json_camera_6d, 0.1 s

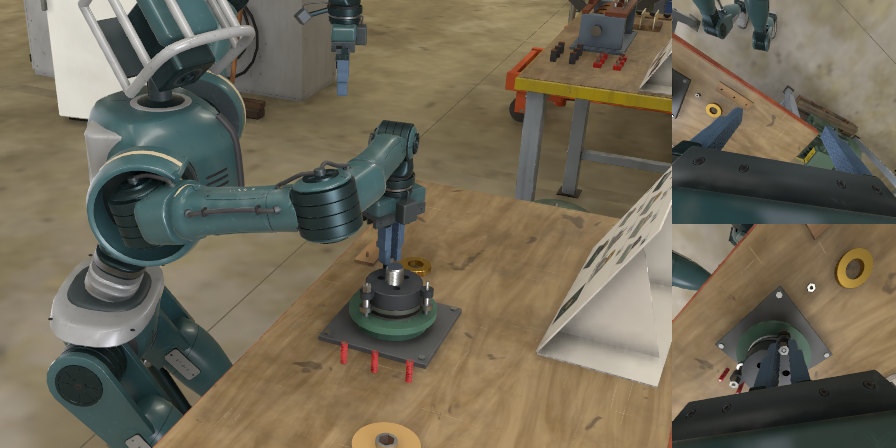R 93 53 1526, -2 90 44, 78 -26 57, 14. L 14 -291 1802, -2 90 44, 4 -44 90, 110. Base. Camera 822, 2 -90 -44
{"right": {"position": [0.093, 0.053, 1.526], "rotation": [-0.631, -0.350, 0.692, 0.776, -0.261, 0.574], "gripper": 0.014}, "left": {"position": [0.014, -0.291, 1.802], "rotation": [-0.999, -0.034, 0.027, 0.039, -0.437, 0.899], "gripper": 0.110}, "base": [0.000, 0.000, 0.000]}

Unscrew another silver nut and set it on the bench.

{"right": {"position": [0.093, 0.051, 1.525], "rotation": [-0.892, -0.214, 0.399, 0.452, -0.382, 0.806], "gripper": 0.000}, "left": {"position": [0.014, -0.290, 1.801], "rotation": [-0.999, -0.034, 0.027, 0.039, -0.437, 0.898], "gripper": 0.110}, "base": [0.000, 0.000, 0.000]}
